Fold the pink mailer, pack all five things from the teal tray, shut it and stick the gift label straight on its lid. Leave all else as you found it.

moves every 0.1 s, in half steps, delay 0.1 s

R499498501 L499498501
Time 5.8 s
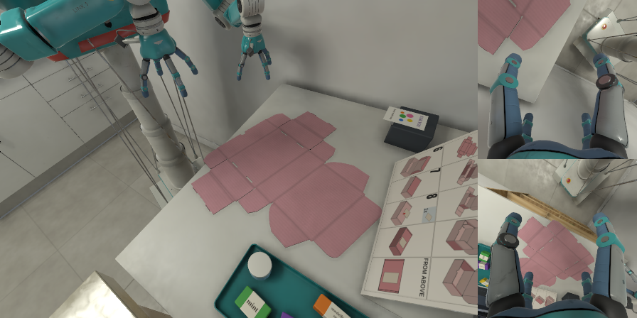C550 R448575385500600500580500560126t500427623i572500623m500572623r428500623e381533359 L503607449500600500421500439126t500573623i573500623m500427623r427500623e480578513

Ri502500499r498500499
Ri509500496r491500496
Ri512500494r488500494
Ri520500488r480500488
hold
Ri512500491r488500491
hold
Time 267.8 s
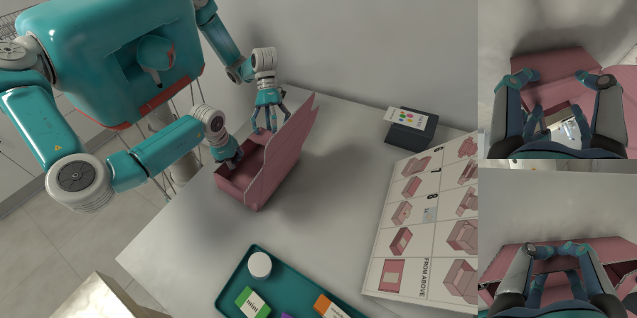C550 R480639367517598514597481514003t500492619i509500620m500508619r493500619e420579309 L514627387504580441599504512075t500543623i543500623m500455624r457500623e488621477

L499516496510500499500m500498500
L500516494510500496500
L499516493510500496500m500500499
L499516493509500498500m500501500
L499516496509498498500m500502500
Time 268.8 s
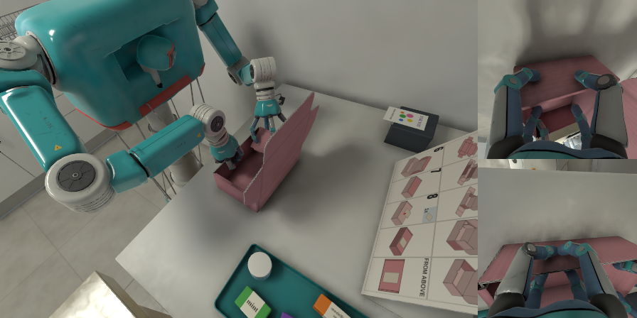C550 R480639367517598514597481514003t500492619i509500620m500508619r493500619e420579309 L513634386506587451599501513076t500543623i543500623m500454623r457500623e489620473

L504502499505498493500m500505500
L504502496508498490500i499500500r501500500
L504504496510496488500t500497499i495500499m500505499r505500499
L504504496510496488500t500493499i489500498m500511499r511500498
L504504496510496488500t500488498i483500497m500517498r517500497
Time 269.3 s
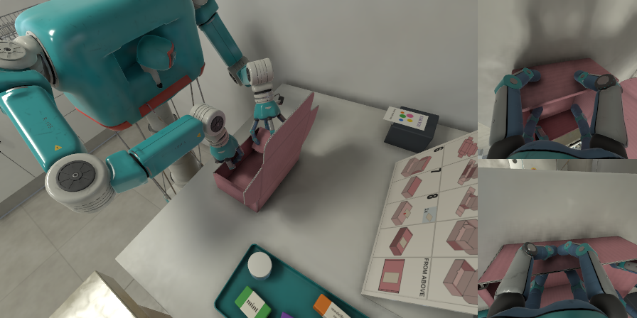C550 R480639367517598514597481514003t500492619i509500620m500508619r493500619e420579309 L513635385514589457598491515070t500540623i539500623m500456623r461500622e491619471

L506502495510496488500t500500501i501500501m500504501r499500501
L504502496509496489500
L503504497510498493500t500504501i504500501m500500501r493500502
L501506499512498495500m500501500
L501504499512498495500i499500500m500501500r501500500
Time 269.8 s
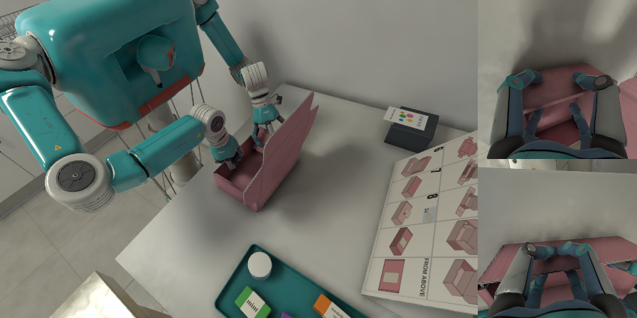C550 R480639367517598514597481514003t500492619i509500620m500508619r493500619e420579309 L514637384522591466597483516064t500538623i539500623m500461623r462500623e492618468

L503504500512498495500t500495499i493500499m500507499r507500499
L503506500512498495500t500491498i487500497m500513497r513500497
L503506503510498496500t500487497i481500495m500520495r519500495e498498489
L504504504509498498500i486500496m500517496r514500496e496500493
R497514500 L503504503507500499500t500491497i485500495m500516495r512500496
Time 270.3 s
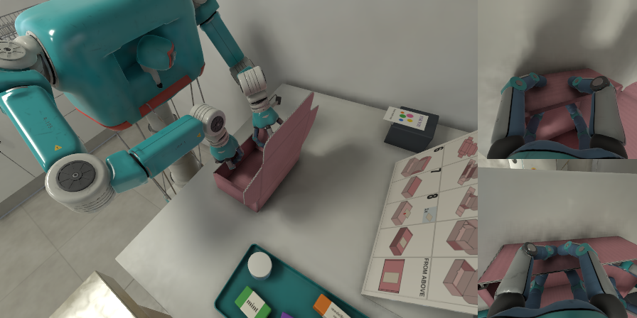C550 R480639367517598514597481514003t500492619i509500620m500508619r493500619e420579309 L515639385526593475596477517045t500528621i528500621m500470621r476500620e493617464

L503502503507500499500
L504502504t500490497i485500495m500513496r509500497
L504502507t500491498i486500496m500511497r509500497
Lm500513496
Lt500493498r509500497
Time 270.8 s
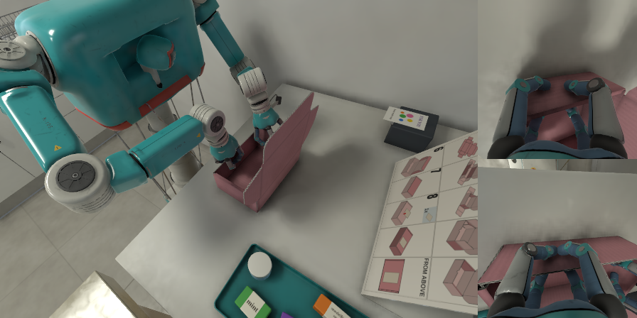C550 R480639367517598514597481514003t500492619i509500620m500508619r493500619e420579309 L515639386527594479596476516032t500522620i522500620m500477620r482500619e493617464

L504504504
hold
Lt500491496i484500493m500517493r513500494
Lt500482491i473500484m500527484r523500486
Lt500481490i471500482m500530482r526500484
Lt500481489i471500481r526500483
hold
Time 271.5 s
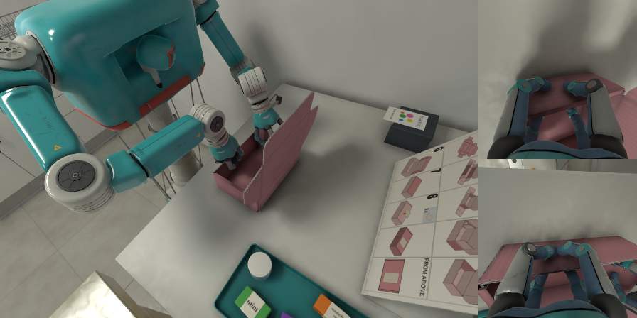C550 R480639367517598514597481514003t500492619i509500620m500508619r493500619e420579309 L515639386527594478596476516030t500520620i521500621m500477621r482500619e493617464

hold
L504504504
hold
L503504506
hold
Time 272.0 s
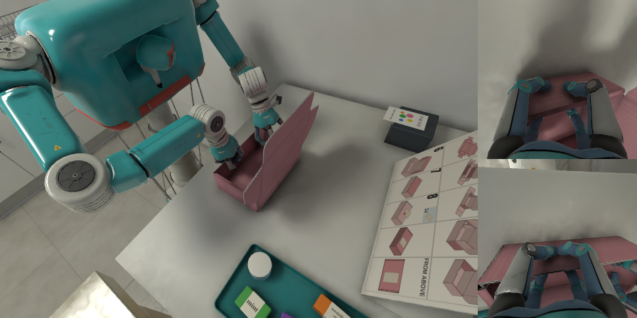C550 R480639367517598514597481514003t500492619i509500620m500508619r493500619e420579309 L515639386526594478596477516029t500520620i521500620m500477621r482500619e493617464

hold
hold
hold
L500500500t500485492i474500484m500519488r521500487
hold
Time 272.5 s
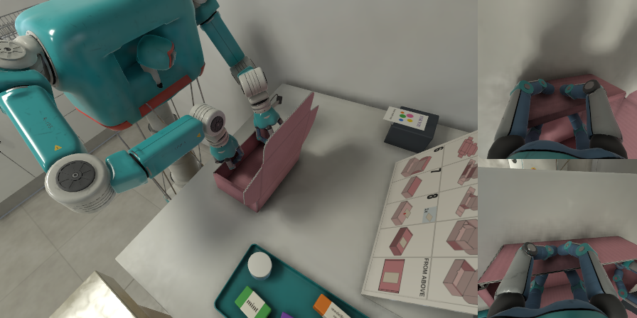C550 R480639367517598514597481514003t500492619i509500620m500508619r493500619e420579309 L516640387527594479596476515012t500514617i515500618m500489616r489500616e493617465

hold
Lm500520487
hold
L500508500
L500514500
L500520500
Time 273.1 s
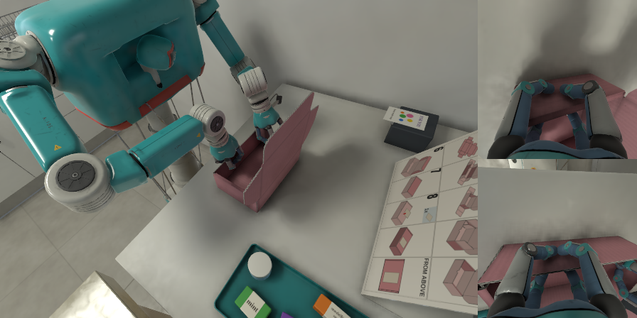C550 R480639367517598514597481514003t500492619i509500620m500508619r493500619e420579309 L516639387527594479596475515011t500514619i515500619m500490617r490500617e493617465

L500524500
L501526499
L501528499
hold
R497516500
hold
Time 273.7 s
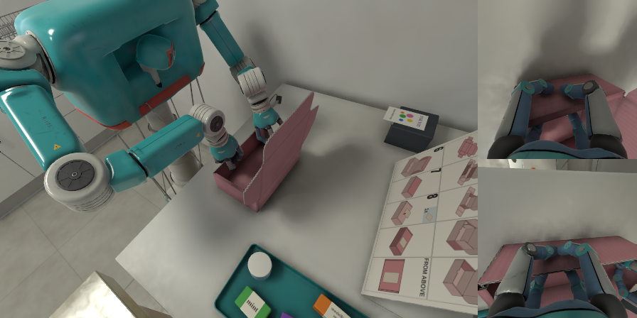C550 R480639367517597514597481514003t500492619i509500620m500508619r493500619e420579309 L516640387528594478596475515011t500514619i515500619m500490617r489500617e493617465

hold
hold
L500530500
hold
L503528500
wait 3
R501500499501500501500t500511492i479500484m500480485r519500485
R499498501500500503500t500503498i490500494m500492495r508500495
Rt500492503i505500502m500506502r493500502
R499494501t500489504i511500503m500512504r487500504
R500476500t500488505i513500504m500514505r486500505
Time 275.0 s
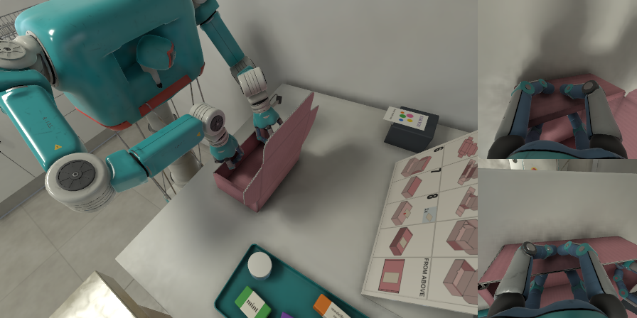C550 R480639367516598514597482514013t500486621i512500621m500512621r488500620e420579309 L516640387528594478596475515011t500514619i515500619m500490617r489500617e494617465

R501454499t500493502m500512504r488500504
R503444497t500498500i504500501m500505501r496500501
R503448497500498500500t500502499i499500499m500498499r501500499
R512464495497486497500t500506498i493500498m500491497r508500497
R522480491496474493500t500503500i497500500m500496500r504500500
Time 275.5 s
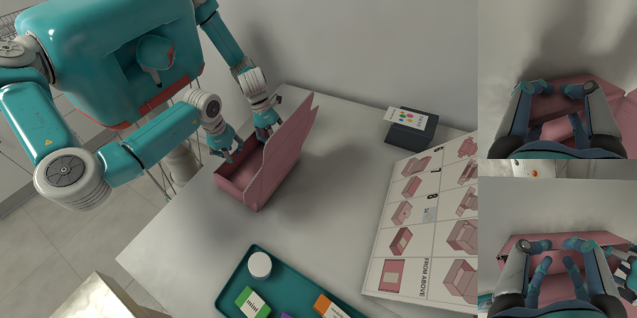C550 R480627367517598514596481518024t500482623i519500622m500519623r481500623e421573307 L516640387528594478596475515011t500514619i515500619m500490617r489500617e494617465

R526490490495468491500t500504498i493500497m500493497r507500497
R525492488495468491500t500510495i484500492m500484492r516500492
R525492488495468491500t500501500i499500499m500498499r502500499
R525492488495468491500t500505498i492500497m500492496r508500497
R525492488495468491500t500496504i506500505m500505505r494500505
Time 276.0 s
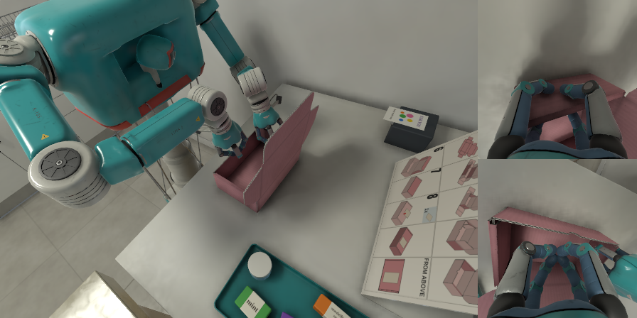C550 R486625364521597514586475545008t500488620i509500619m500509619r491500619e423570307 L516640387528594478596475515011t500514619i515500619m500490617r489500617e494617465

R525490488495468491500t500500501i500500501m500500501r500500501
R525490488495468491500t500508496i489500494m500488494r511500494
R523492490495470491500t500503501i499500502m500499502r501500502
R524492491495470491500
R526492493495468491500t500501500i498500500m500497499r502500500
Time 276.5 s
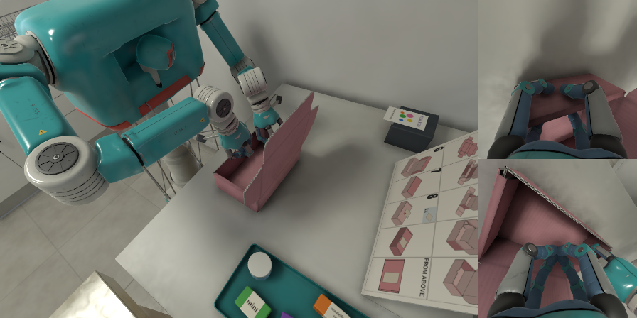C550 R492623362524596516567472569005t500491621i508500621m500508621r492500621e424567307 L516640387528594478596475515011t500514619i515500619m500490617r489500617e494617465

R529494496492468491500t500500501i500500501m500500501r500500501
R530498500490468492500t500504498i494500497m500493496r506500497
R532500503489468494500t500500501i501500501m500501501r499500501
R534500504489468494500t500503499i495500498m500495498r505500498
R534500504489468494500t500500501i500500501m500501501r500500501
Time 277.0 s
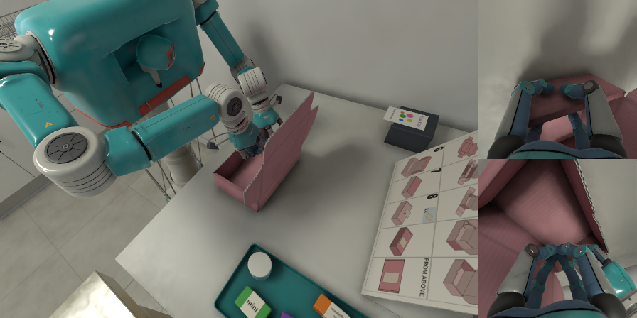C550 R499622362526595516540475588004t500491622i508500622m500508622r492500622e428565310 L516640387528594478596475515011t500514619i515500619m500490617r489500617e494617465

R534502504489468494500t500504498i493500497m500493497r507500497
R534502504489468494500t500502501i499500501m500498501r501500501
R534500504489468494500t500504500i496500500m500496500r504500500
R532500503490468492500m500495500e519488518
R532500503489468491500t500504498i495500497m500494497r505500497
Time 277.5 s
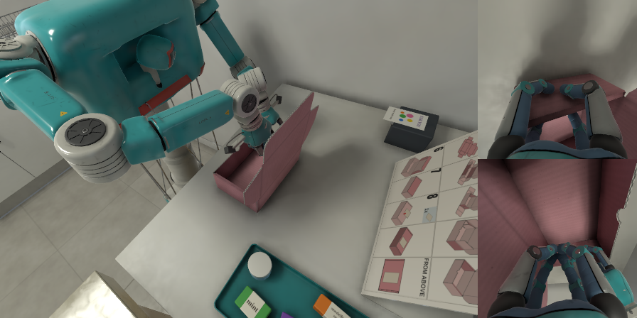C550 R508623363527595514510483598003t500492624i508500624m500508624r492500624e434563315 L516640387528594478596475515011t500514619i515500619m500490617r489500617e493617465

R531502504488468492500t500512493i484500490m500483489r516500490
R534502510489470494500t500521486i472500479m500471478r528500479
R540504523494482497500t500527479i464500467m500464466r536500467
R545506540t500526479m500464466
R546506547
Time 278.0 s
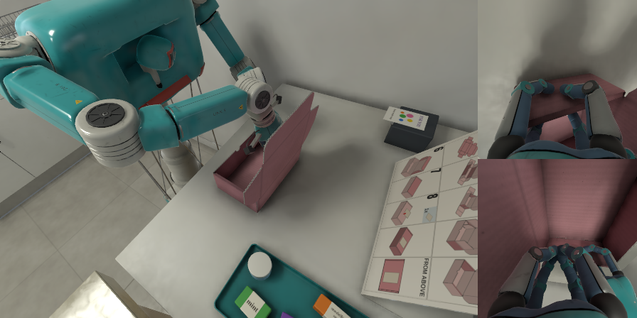C550 R518624369529595513486491599000t500495623i505500622m500505623r495500622e442562326 L516640387528594478596475515011t500514619i515500619m500490617r489500617e494617465

R546506545500500500500
R541508541
R532510535
R519506521
hold
